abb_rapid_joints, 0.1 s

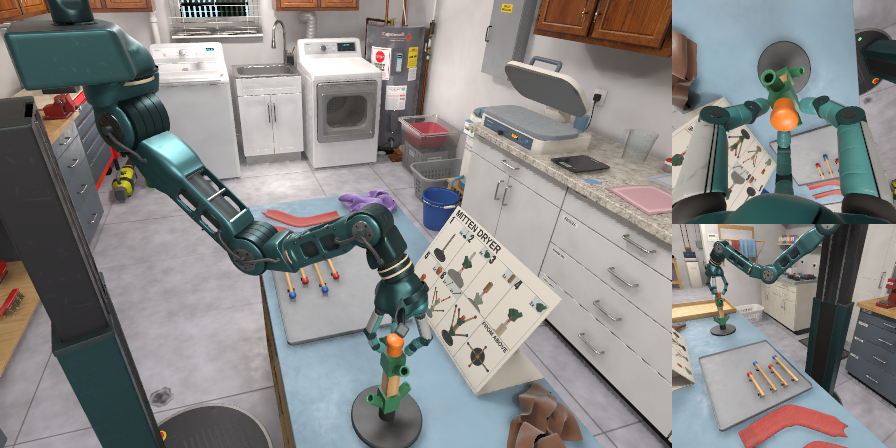R joints 55 42 80 -9 -84 -168, 393 -469 244, 0 0 -100, -36 93 0, 41, tips 0 -29 152, 25 15 153, -25 14 153. Torso joints 806. Base. Camera 7 -872 834, 45 73 -52, 85 -52 1
MoveAbsJ [54.5,42.3,80.5,-9.2,-83.8,-167.7], vmax, fine, tool0;
g_MoveTo 41.4;
Set_thumb [0.0,-28.8,152.5];
Set_index [25.4,14.7,152.7];
Set_middle [-25.0,14.4,152.9];
Set_torso [806.5];
Set_base [0.0,0.0,0.0];

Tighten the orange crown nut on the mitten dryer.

MoveAbsJ [54.5,42.4,80.3,-9.3,-83.8,-167.5], vmax, fine, tool0;
g_MoveTo 30.6;
Set_thumb [0.0,-23.8,152.5];
Set_index [20.4,11.7,152.7];
Set_middle [-20.0,11.4,152.9];
